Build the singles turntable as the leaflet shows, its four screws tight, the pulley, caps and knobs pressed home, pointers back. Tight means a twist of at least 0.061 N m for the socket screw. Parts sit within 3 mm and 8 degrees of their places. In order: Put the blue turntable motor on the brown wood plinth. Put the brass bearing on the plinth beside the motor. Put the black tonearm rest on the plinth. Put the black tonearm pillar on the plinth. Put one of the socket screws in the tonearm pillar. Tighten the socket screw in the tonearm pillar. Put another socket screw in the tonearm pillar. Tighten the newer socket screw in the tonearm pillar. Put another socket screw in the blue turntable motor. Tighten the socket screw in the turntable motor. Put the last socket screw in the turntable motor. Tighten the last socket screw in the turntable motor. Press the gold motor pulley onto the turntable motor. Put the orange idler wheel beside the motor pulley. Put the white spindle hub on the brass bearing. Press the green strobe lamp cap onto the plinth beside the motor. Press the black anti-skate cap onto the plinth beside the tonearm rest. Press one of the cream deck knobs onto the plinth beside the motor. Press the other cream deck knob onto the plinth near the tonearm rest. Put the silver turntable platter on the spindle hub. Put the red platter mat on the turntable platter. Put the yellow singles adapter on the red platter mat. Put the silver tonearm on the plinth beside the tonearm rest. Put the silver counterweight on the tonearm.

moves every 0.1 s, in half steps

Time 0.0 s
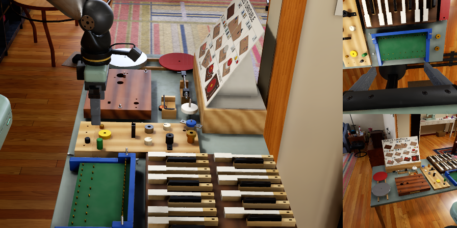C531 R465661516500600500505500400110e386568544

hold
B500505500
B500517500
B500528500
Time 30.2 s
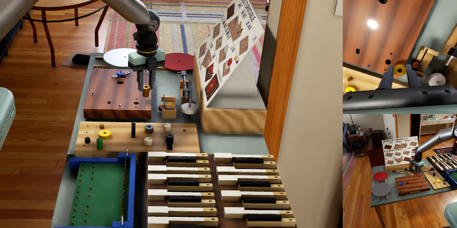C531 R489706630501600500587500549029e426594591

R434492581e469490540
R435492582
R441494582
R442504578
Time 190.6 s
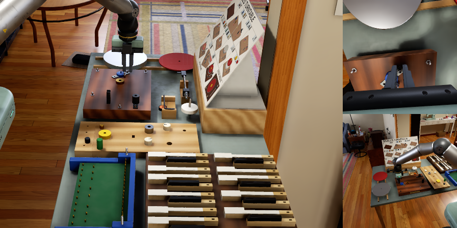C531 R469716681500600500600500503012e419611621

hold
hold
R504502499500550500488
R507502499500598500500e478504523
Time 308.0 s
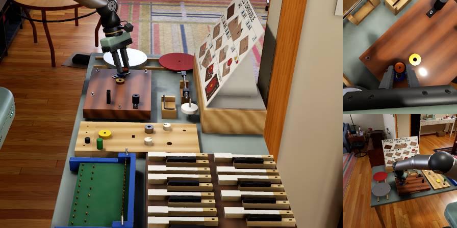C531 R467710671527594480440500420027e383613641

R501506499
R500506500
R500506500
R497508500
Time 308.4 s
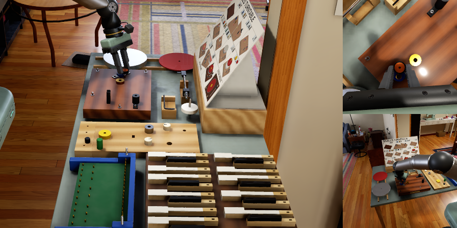C531 R467711671527594480440500420027e383613642

hold
R496508501
hold
R497506503
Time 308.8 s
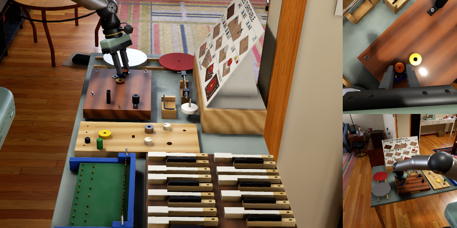C531 R467712671527594480440500420027e383613642

R499500501
hold
R500500500
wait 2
R500506500
R499512501
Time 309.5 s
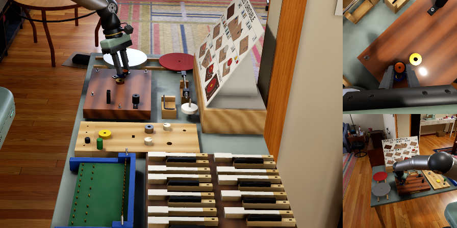C531 R467712671526594480440500420027e383614642

R499510501
hold
hold
R499502501499500501514
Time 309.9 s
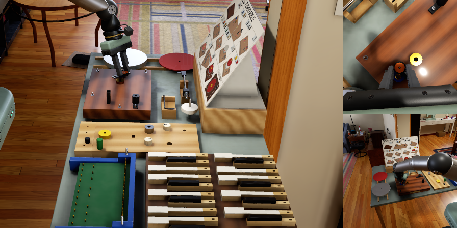C531 R467714671527594480440500420027e383614642

R499502501499500501510
hold
hold
R501496499
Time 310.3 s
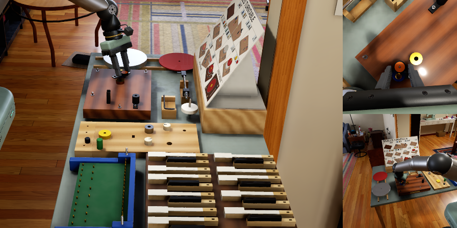C531 R467714672526594480440499420037e384615642

R500476500
R504458496500496503500
R532458476501484507500
R563470453500476511500
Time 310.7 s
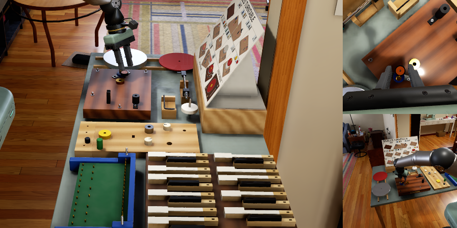C531 R471706668524595482447497415037e386610639

R573480443497470514500e566482464
R569486444499468516500e566488464
R566490447500468514500
R565494449501468513500
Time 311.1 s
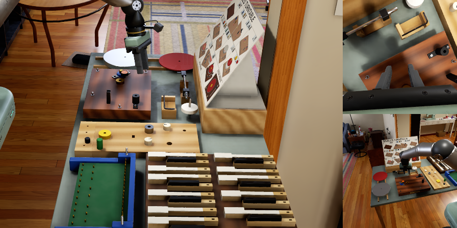C531 R487703656517597486469492405037e401607631

R561498453501466513500
R561498453501466513500
R559500452501466513500
R559500452503466511500
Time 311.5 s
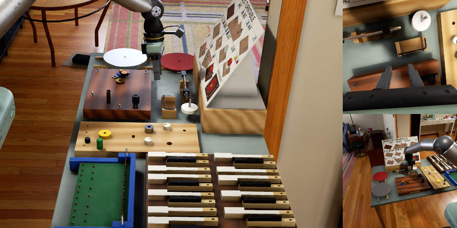C531 R500703646511599491496491400037e415607622

R561498450503466511500
R563498450506466511500
R568500449506468511500
R569502447504468510500
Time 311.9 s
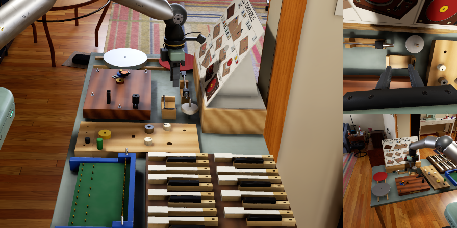C531 R514703634504600496522495402037e429612611

R569508447506468508500
R563516447506472506500
R541524464504482504500
R517524486501492501500
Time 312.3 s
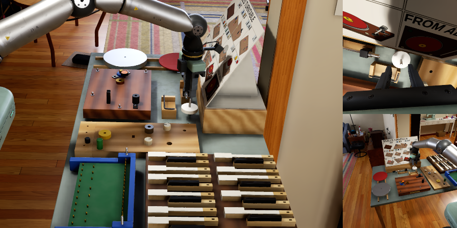C531 R525706626500600500538500408037e441622602

R506516497500496500500
R501510499
hold
hold
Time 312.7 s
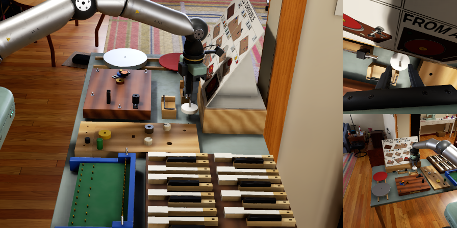C531 R526709625500600500540500408037e442624601

hold
R500500500500502500533
hold
hold
hold
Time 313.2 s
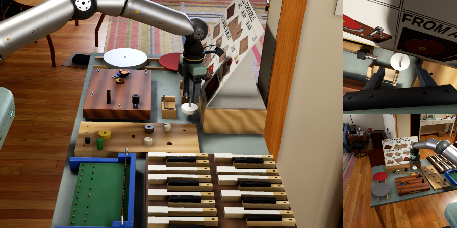C531 R526708625500600500539500408070e442624601

R500508500
R501522499
R501536499
R501544499
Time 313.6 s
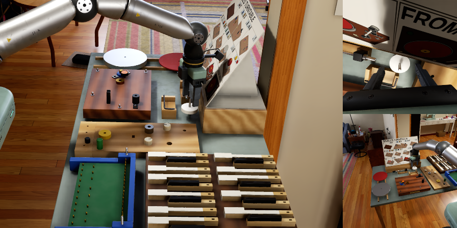C531 R526713625500600500539500408070e443626602

R500542500
R500534500
R500520500
R500512500
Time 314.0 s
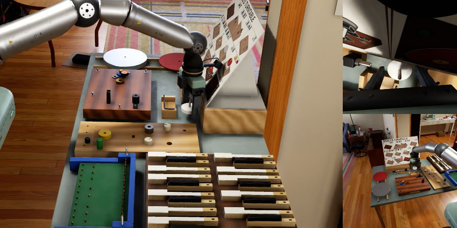C531 R526720625500600500539500408070e444630602

R500506500
R500504500
hold
hold
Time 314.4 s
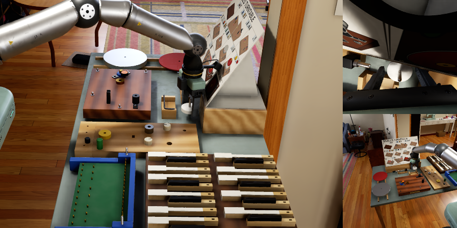C531 R526721625500600500539500408070e445630602

hold
R500500500500500500460
R500500500500500500460
R500500500500500500460
R500500500500500500490
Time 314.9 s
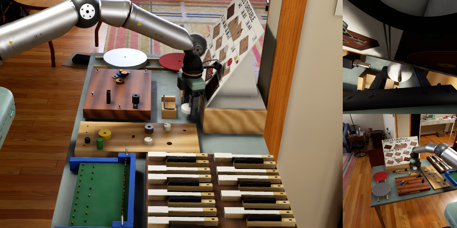C531 R526721625500600500539500408054e445630602

R496488501500498500490
R492468506500498500490
R472456517500498500500
R442458536500496500500e453436527
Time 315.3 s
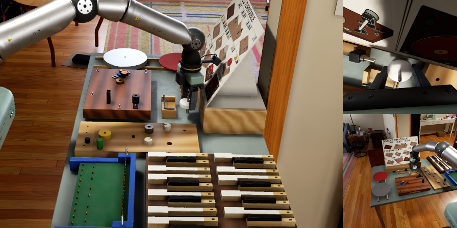C531 R523716626500600500540500408054e442625603

R418462549500494500500e439428536
R411468553499492501500
R410474551499492501500
R410476551500492500500
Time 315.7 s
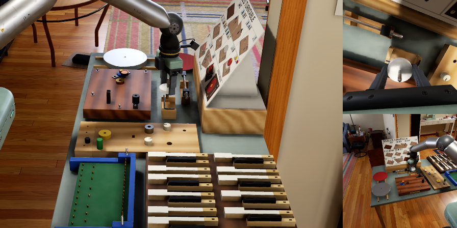C531 R504709638500600500545500411054e428610610

R410476551500492500500
R410478551499492501500
R410480551500492503500
R408478553501492501500
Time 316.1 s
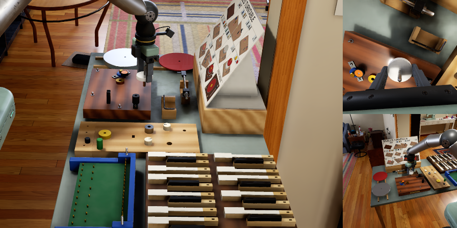C531 R484704649500600500550500414054e415599613

R410482554500494500500
R414492553500494500500
R432504540
R462514521499498501500
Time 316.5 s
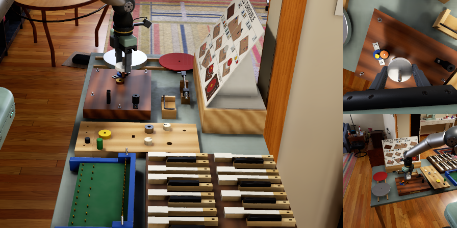C531 R466702659500600500554500416054e405594616

R486518509
R497514503
R499508499
hold
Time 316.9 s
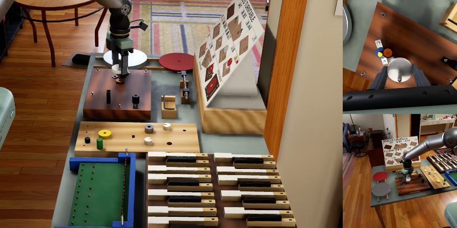C531 R464705661499600499554500416054e405595617

hold
hold
R501504501
R501508501
R500508500
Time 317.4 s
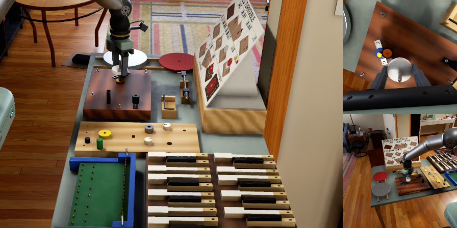C531 R464706661499600499554500416054e405595617

R500504500
R500502500
R500502500
R500504500
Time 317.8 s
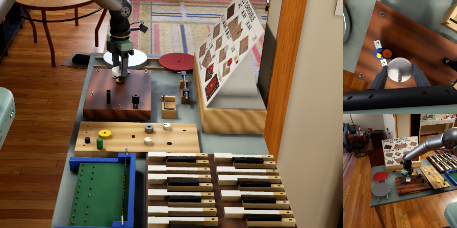C531 R465707661499600499554500416054e405596617

R500504500
hold
hold
R500516500e500508508
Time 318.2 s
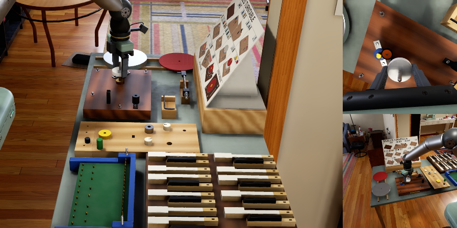C531 R465708661499600499554500416054e406596618

R499532499e504514513
R499534499e507514510
R499524499e507510507
R499512499501498501500e504506504
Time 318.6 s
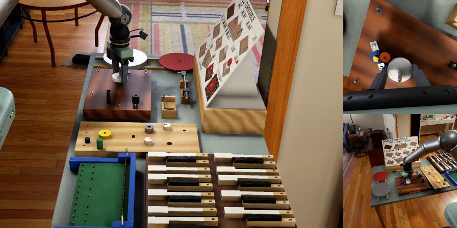C531 R465713661500600500554500416054e407599620

Re501502501
R499502499500500500500
hold
R499502499499500501514
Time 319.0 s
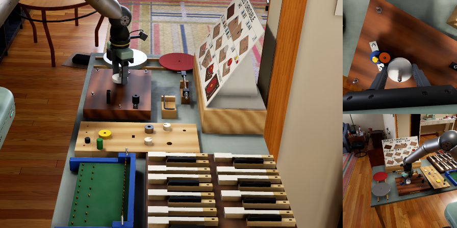C531 R465714661500600500555501416054e407599620

R499502499499500501511
hold
hold
R501494501
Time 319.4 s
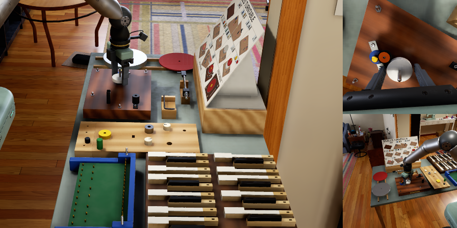C531 R464715660499600500555500416065e407599620

R501474501
R501450499
R499430490
R498424476
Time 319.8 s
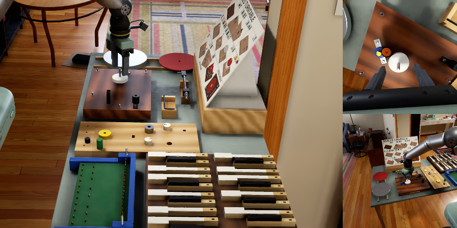C531 R464703659499600500555500416065e404594617

R495452442
R494486410
R491504395
R490508397
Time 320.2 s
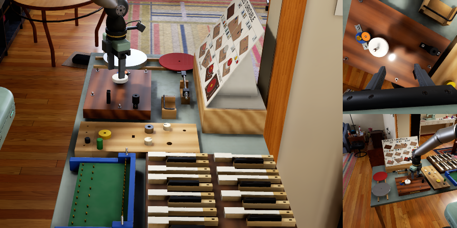C531 R463699640499600500555501416065e401585606

R490510397
R491508395
R492508394
R495510394
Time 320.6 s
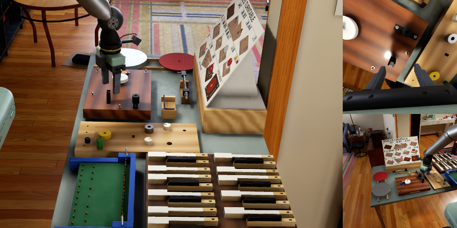C531 R461701619499600500555501417065e401579595

R494510395e498486462
R491512395
R491510398
R492510397
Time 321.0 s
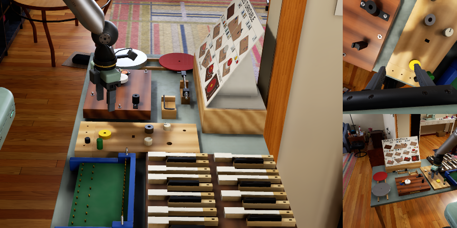C531 R459704594499600500555501416065e401576586

R494512398
R497516398
R497522404
R494528415
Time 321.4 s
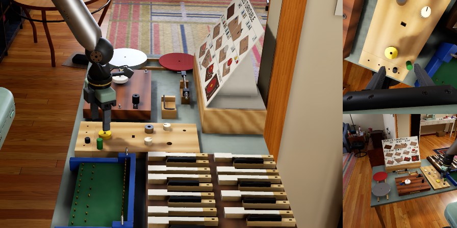C531 R458708572499600500555501416065e405576577

R497528446
R497526475
R499518493499500499500
R499510499
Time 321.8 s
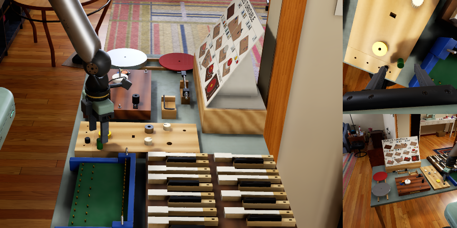C531 R458713567499600500555500417065e409578574

R500504500
hold
hold
R503508500500500500465
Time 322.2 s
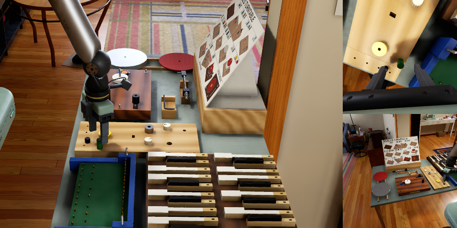C531 R458713566500600500555500417064e410578574

R506516500
R504524499
R500528500
R499526501
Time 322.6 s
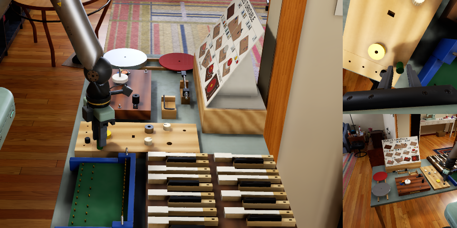C531 R458718566499600500555500417030e414581575

R500518500
R500510497
R500506500
R500504500
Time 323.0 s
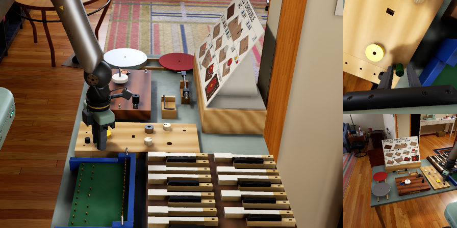C531 R458721566499600500555500417030e417582574

R500504500
hold
hold
hold
R500500500500500500470
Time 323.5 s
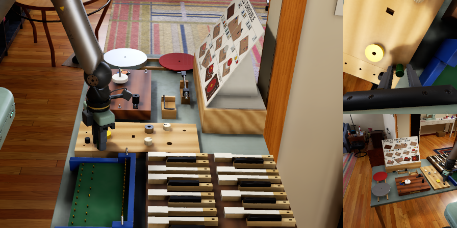C531 R458721566500600500555500417030e417582574

hold
hold
hold
R500486500
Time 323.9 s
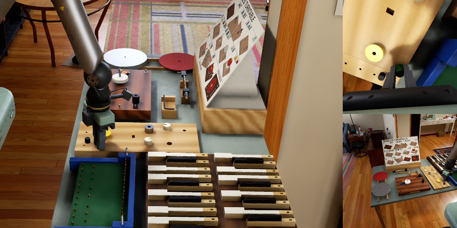C531 R458721566500600500555500417017e417582574

R501462504
R506446523e456476519
R512442554
R519450583
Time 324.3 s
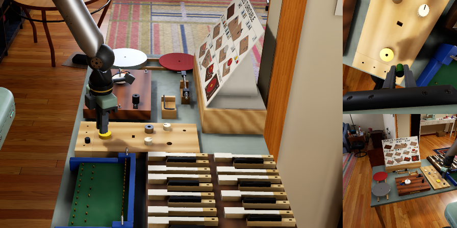C531 R460711572500600500555500417017e408578578

R525468597
R527484606
R526492607
R525496606
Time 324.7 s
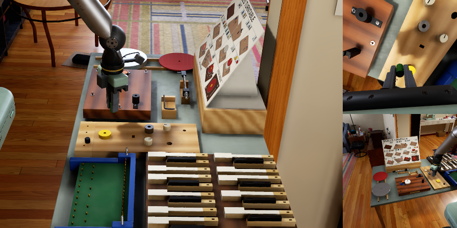C531 R466706597499600499555500417017e406579587

R525498609
R525498609
R523500610e506528557
R523500607e507532558
